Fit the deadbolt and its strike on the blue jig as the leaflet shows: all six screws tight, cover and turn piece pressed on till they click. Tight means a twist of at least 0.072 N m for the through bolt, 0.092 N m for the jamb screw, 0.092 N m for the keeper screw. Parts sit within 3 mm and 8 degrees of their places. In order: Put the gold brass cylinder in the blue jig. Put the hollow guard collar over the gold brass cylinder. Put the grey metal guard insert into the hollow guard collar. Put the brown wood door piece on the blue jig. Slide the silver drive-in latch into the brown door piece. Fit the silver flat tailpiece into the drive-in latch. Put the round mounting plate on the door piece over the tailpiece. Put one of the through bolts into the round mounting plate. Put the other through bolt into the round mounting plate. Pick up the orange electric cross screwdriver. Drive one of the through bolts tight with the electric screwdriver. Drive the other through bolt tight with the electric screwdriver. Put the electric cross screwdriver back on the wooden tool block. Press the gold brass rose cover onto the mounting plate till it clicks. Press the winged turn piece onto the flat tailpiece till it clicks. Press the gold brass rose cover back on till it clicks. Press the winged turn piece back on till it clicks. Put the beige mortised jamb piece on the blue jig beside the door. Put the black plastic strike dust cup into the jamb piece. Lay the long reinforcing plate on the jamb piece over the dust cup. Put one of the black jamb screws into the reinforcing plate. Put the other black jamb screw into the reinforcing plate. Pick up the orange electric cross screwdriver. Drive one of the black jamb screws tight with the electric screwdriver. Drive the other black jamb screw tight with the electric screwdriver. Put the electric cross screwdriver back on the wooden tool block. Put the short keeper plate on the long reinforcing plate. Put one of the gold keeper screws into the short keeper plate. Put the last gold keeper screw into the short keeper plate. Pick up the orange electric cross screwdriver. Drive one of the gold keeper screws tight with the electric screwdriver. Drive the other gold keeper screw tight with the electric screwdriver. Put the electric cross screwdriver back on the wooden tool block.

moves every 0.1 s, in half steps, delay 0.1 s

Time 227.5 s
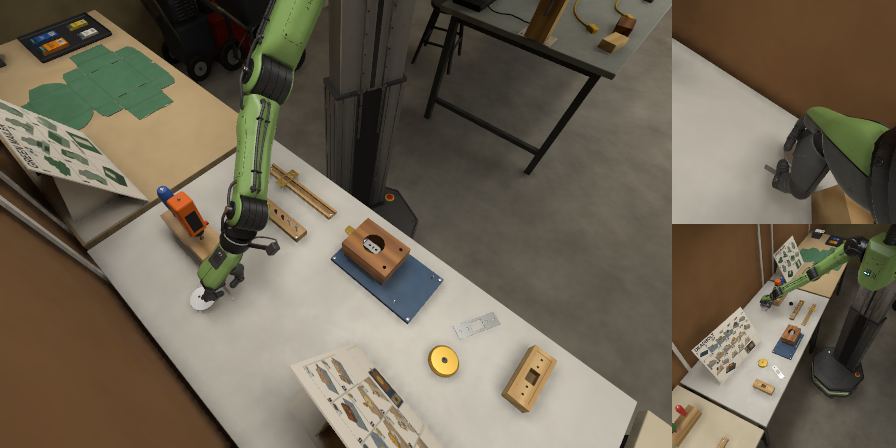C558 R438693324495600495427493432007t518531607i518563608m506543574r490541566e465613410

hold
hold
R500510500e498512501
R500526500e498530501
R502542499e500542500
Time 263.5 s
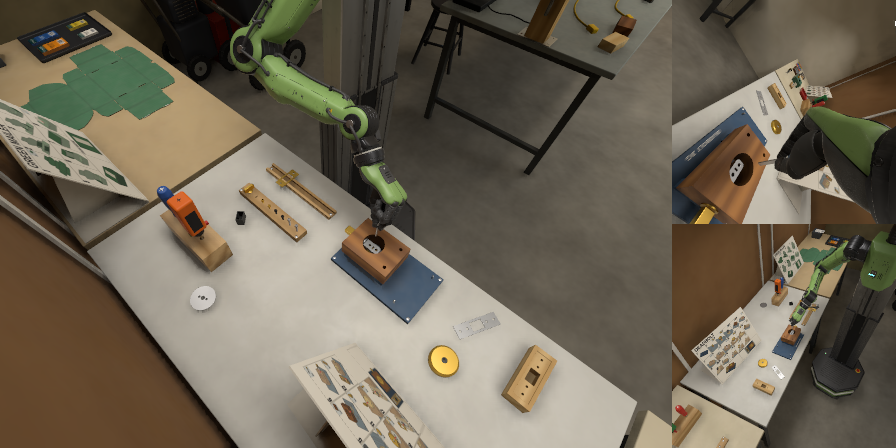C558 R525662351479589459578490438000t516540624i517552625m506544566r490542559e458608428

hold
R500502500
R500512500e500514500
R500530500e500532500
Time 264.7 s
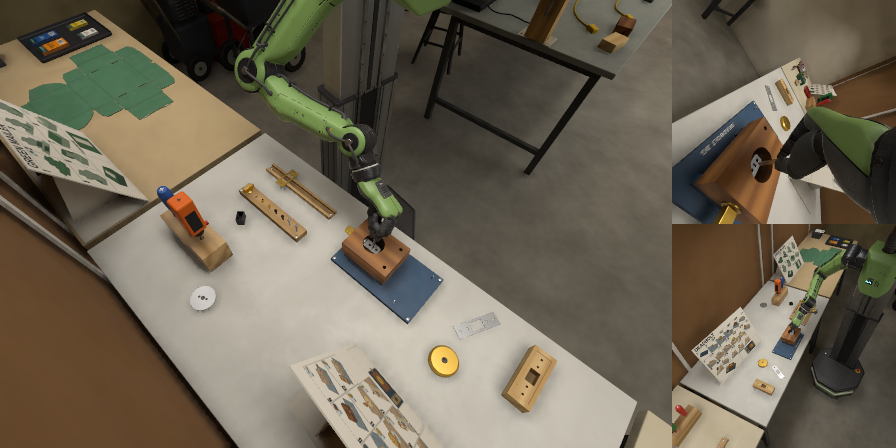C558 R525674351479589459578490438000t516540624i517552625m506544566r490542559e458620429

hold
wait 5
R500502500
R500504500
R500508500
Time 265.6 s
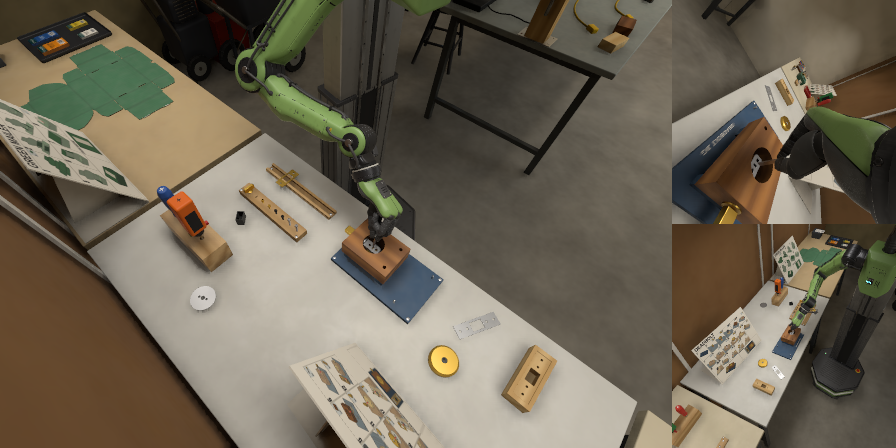C558 R525674351479589459578490438000t516540624i517552625m506544566r490542559e458620429

R500508500
R500508500
R500506500
R500506500
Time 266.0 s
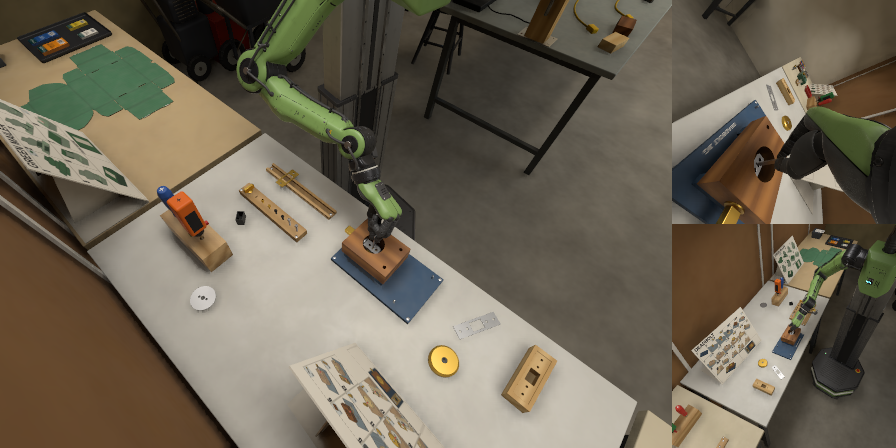C558 R525675351479589459578490438000t516540624i517552625m506544566r490542559e458621429

R500506500
R500508500500500500500
R502510499
hold
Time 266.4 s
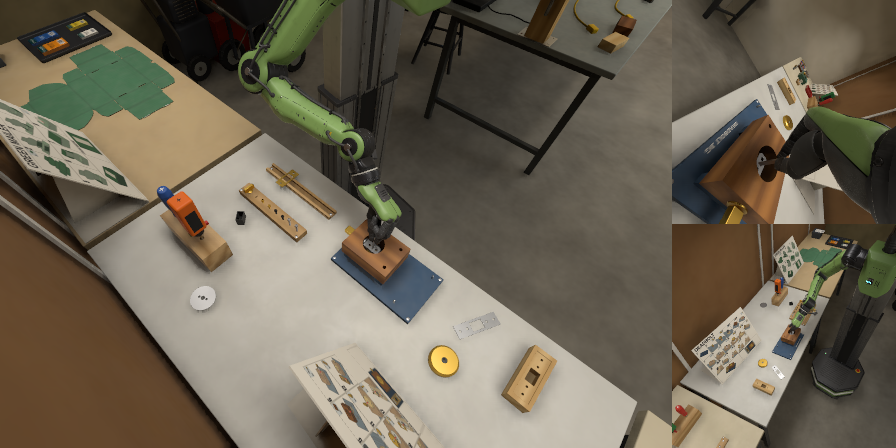C558 R525677351479589459578490438000t516540624i517552625m506544566r490542559e460622430

hold
hold
R499504503
R499506503
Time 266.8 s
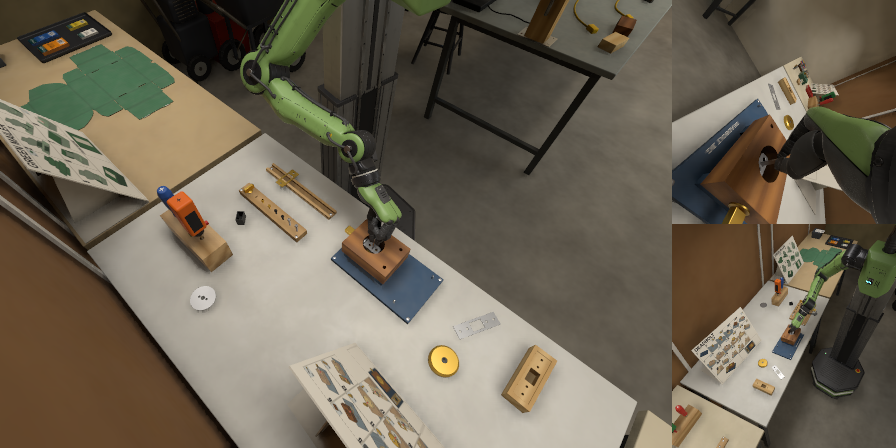C558 R525678351479589459578490438000t516540624i517552625m506544566r490542559e460622430

R501508502
R500508500
R500508500500500500500
R500506500
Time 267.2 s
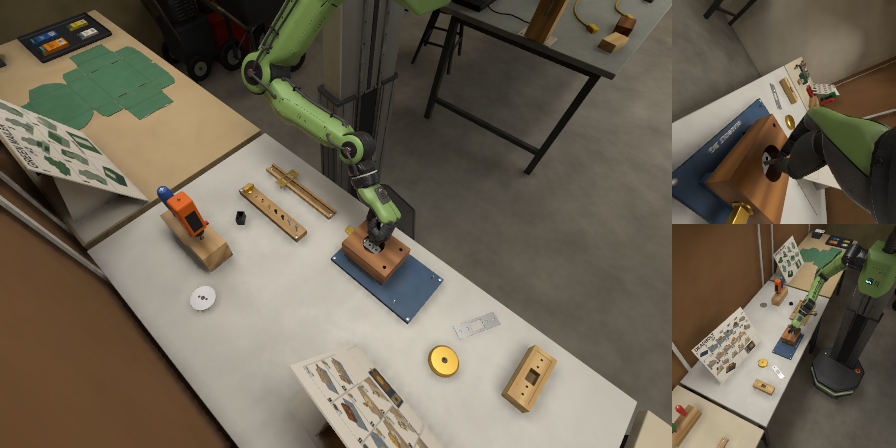C558 R525679351480589460578490438000t516540624i517552625m506544566r490542559e461623431

R500506500
R500506500
R500504500
hold
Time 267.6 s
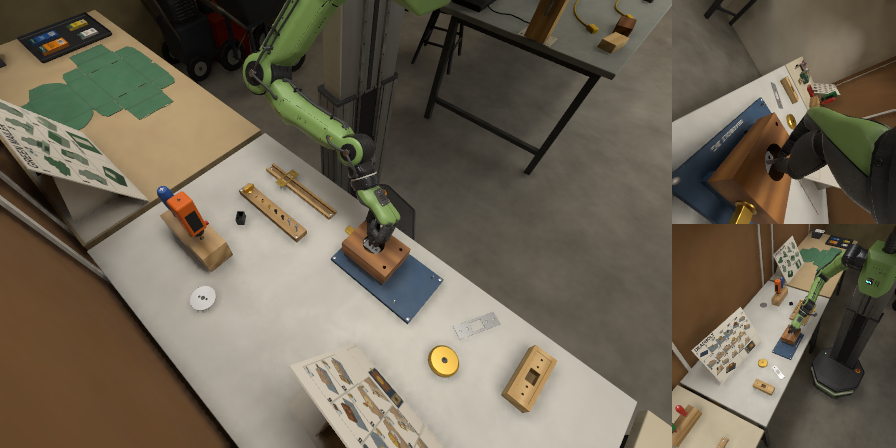C558 R525681351479589460578490438000t516540624i517552625m506544566r490542559e461624431

hold
Rt501502499i501497499
Rt500499500i500499500
Rt500499500i500502500
Rt500498500i499503500
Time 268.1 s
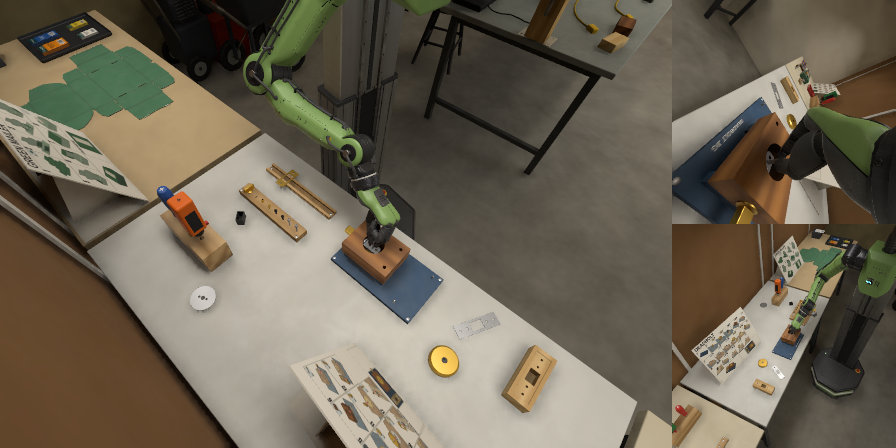C558 R525681351480589460578490438000t516539624i517553626m506544566r490542559e461624431

Rt500496500i499504500
Rt500494500i499507500m500500502r500499502
Rt499496500m500501503r500499504
Rm500501504r500499505
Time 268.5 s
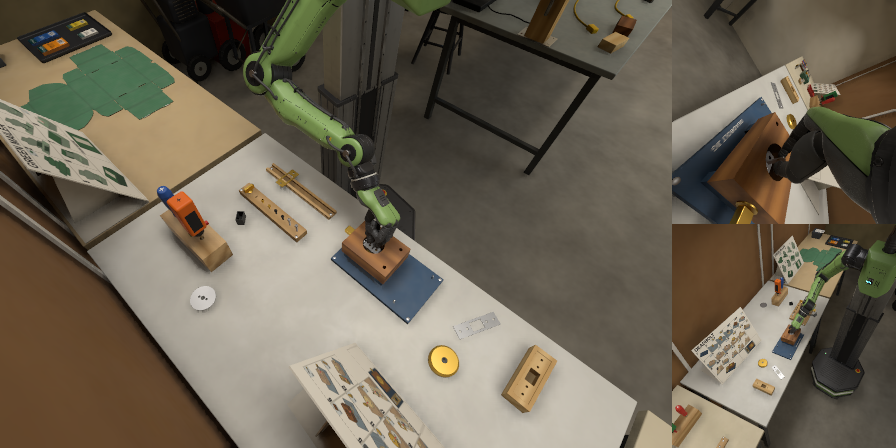C558 R525681351480589460578490438003t516534624i516559625m506544568r490541561e461624431

Rt500499500m500501503r500499504
Rm500500502r500499503
Rm500500502
Rt500499501m500500502
hold
Rm500500501
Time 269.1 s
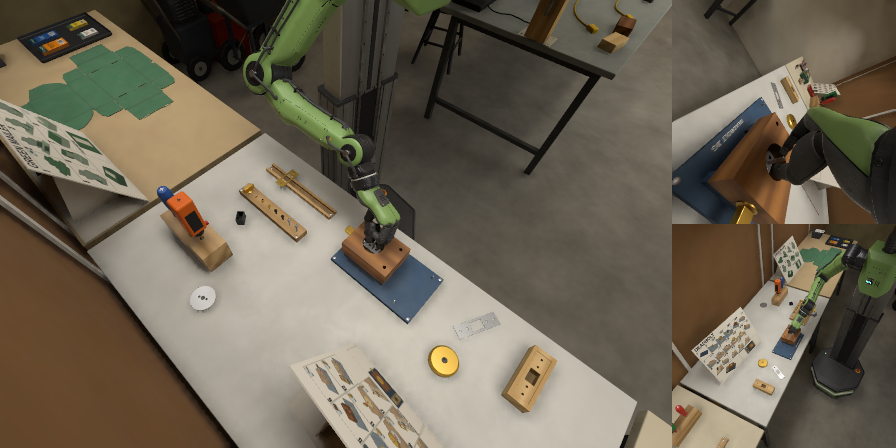C558 R525681351480589460578490438005t515532625i516561626m506544573r490540565e461624431

Rm500499501
hold
Rm500499501
hold
Rm500500501
hold
R500496500
R500484500e498484501
R500468500e500466500
R500458500e501456502
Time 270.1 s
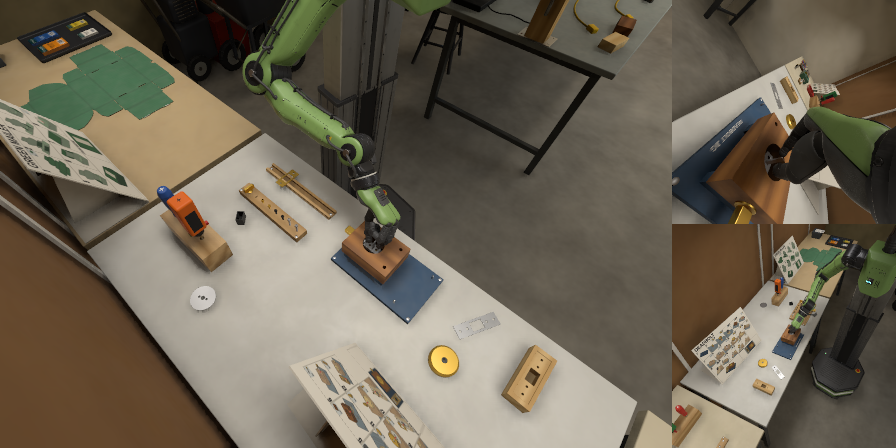C558 R525678351480589460578490438005t515532625i516561626m506544574r490540565e461620431

R501460502e501458502
R503472501e501470502
R500488500
hold
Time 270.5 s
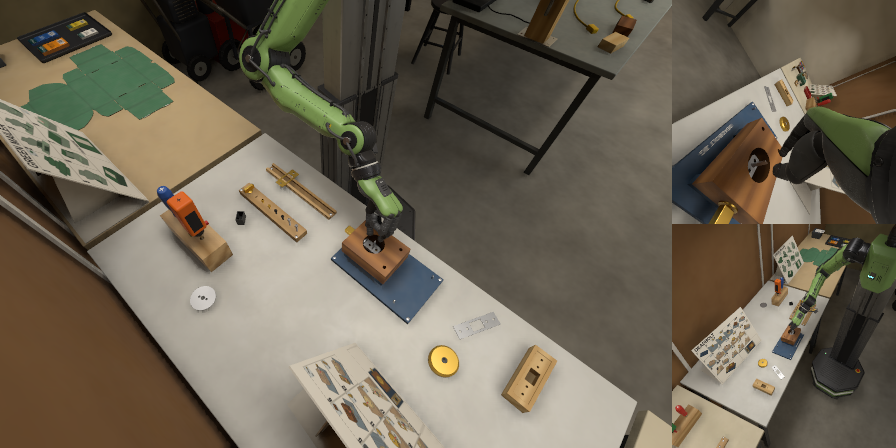C558 R525672351480589460578490438005t515532625i516561626m506544574r490540565e461615432

hold
hold
hold
Ri500501500
Rt500494501i500510502m500500506
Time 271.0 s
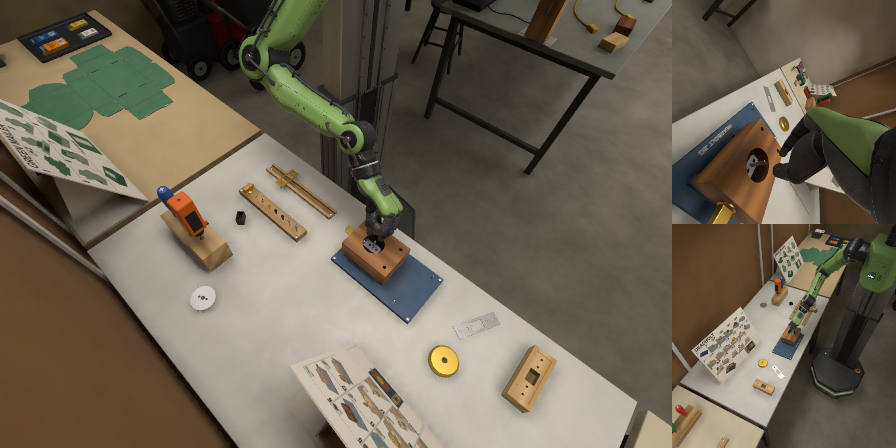C558 R525671351480589460578490438005t515532625i516561626m506544574r490540565e461614431

Rt499479502i500523502m499503524
Rt500465500i503531501m498533545
Rt500465498i506532498m499558542
Rt501475496i506522496m501555523
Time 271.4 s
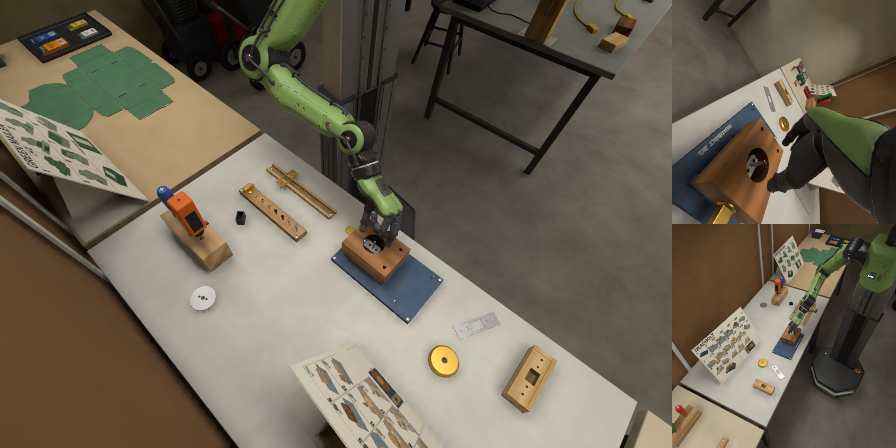C558 R525671351480589460578490438068t515500626i518594627m504573621r490540565e461614431

Rt500488497i505512497m502530504
Rm501512500
Rm501505500
hold
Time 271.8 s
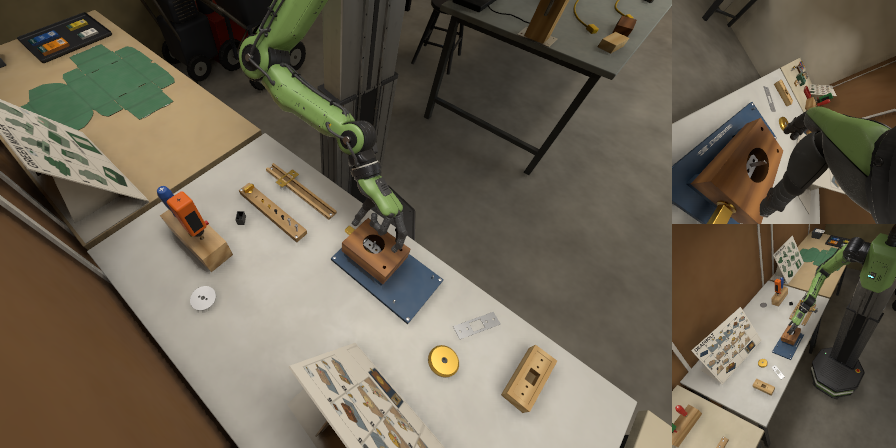C558 R525671351480589460578490438096t515488623i523606624m506606626r490540565e461614431

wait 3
B500500495
B500500482
B500500464
B500500448
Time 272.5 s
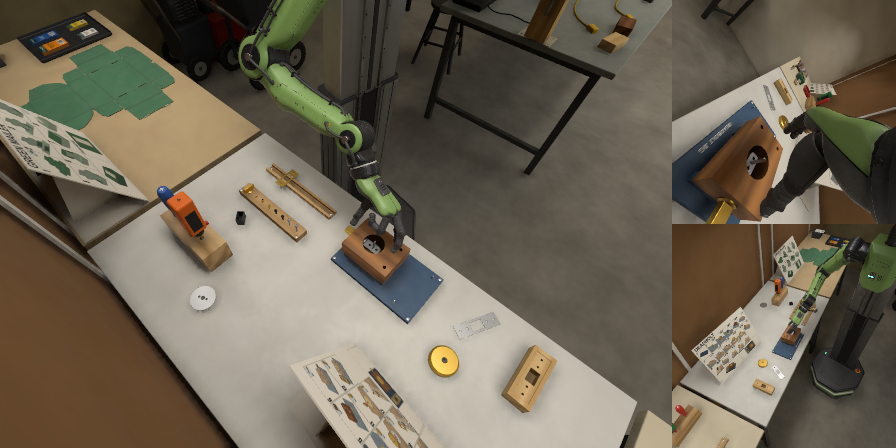C558 R522671351479589460577490437096t515488623i523606624m507607626r490540565e460614433

R496500501 B500500437
B500500432
B500500433
B500500439
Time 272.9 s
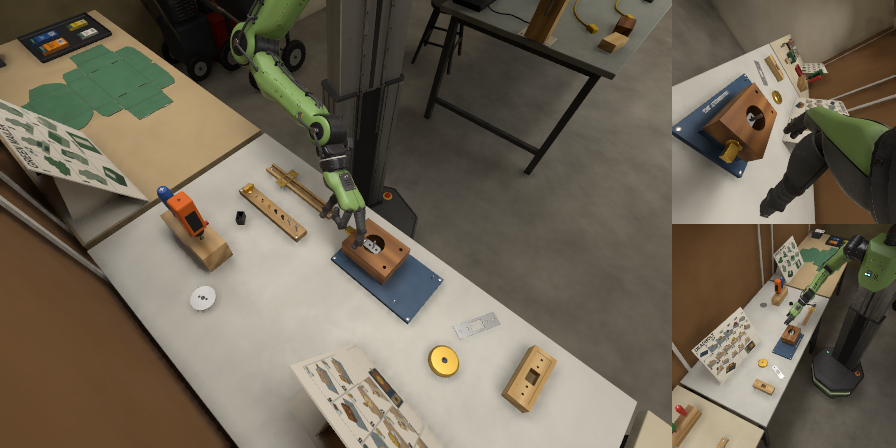C558 R500671356472589464565490425096t515488623i523606624m507607626r490540565e453614447

B500500451
B500500468
B500500486
R504500499500500500500
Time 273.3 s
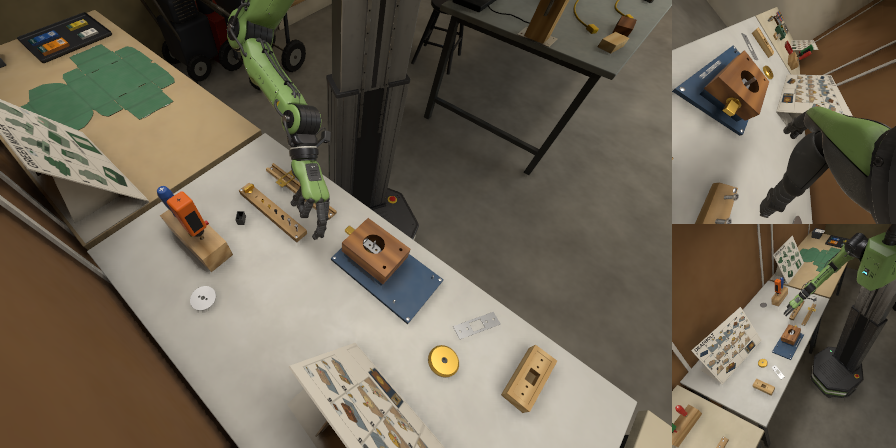C558 R482671363468589469553490416096t515488623i523606624m507607626r490540565e449614460

hold
hold
hold
R500498500
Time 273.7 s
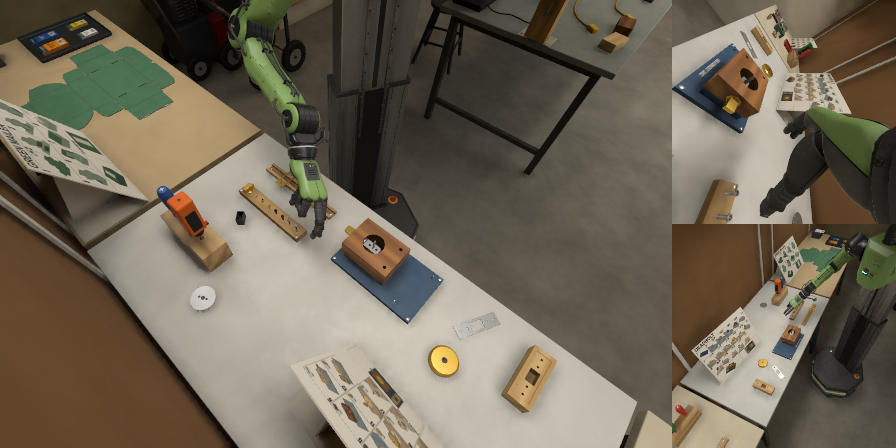C558 R482671363467589469553490416096t515488623i523606624m507607626r490540565e449614460

hold
hold
hold
hold
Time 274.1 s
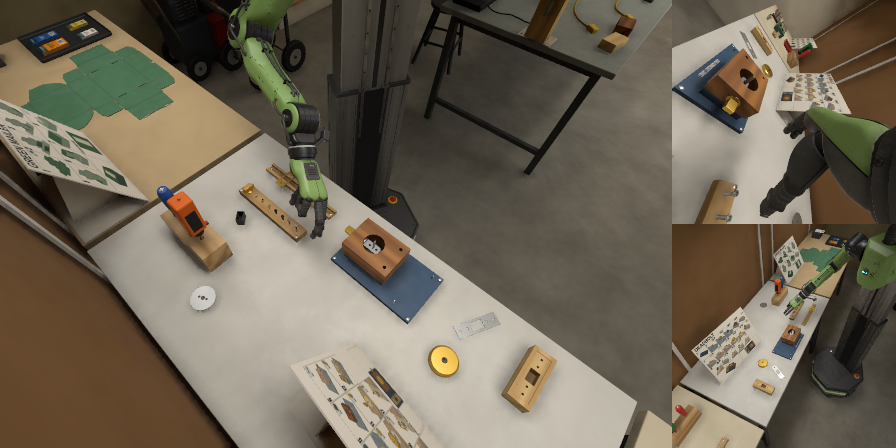C558 R483671363468589469553490416096t515488623i523606624m507607626r490540565e449614460

hold
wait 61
B500500496
B500500483
B500500464
